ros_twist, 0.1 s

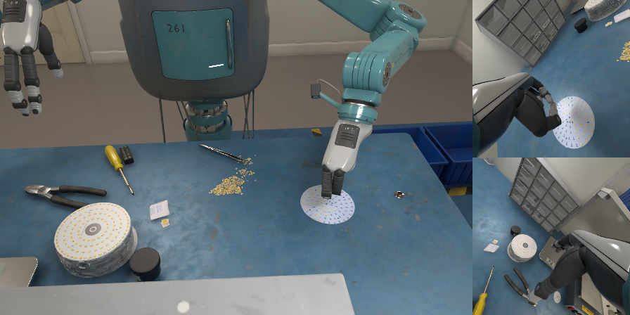R 523 -220 251, 0 0 -100, 100 0 0, 96, tips 15 -12 123, 21 106 124, 4 106 125. L 592 266 50, 2 -1 -100, -91 41 -2, 2, tips 17 -34 106, 19 -58 108, 6 -44 65. Camera 1072 87 540, -77 1 -64, 3 100 -3

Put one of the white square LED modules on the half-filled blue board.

right_twist: {linear: {x: 0.000, y: 0.000, z: 0.000}, angular: {x: 0.00, y: 0.00, z: 0.00}}
right_gripper: {position: 0.096}
right_thumb: {thumb_x: 0.000, thumb_y: 0.000, thumb_z: 0.000}
right_index: {index_x: 0.000, index_y: 0.000, index_z: 0.000}
right_middle: {middle_x: 0.000, middle_y: 0.000, middle_z: 0.000}
left_twist: {linear: {x: -0.007, y: 0.079, z: -0.104}, angular: {x: 0.03, y: 0.01, z: 0.10}}
left_gripper: {position: 0.000}
left_thumb: {thumb_x: 0.000, thumb_y: 0.000, thumb_z: 0.000}
left_index: {index_x: 0.000, index_y: 0.000, index_z: 0.000}
left_middle: {middle_x: 0.000, middle_y: 0.000, middle_z: 0.000}
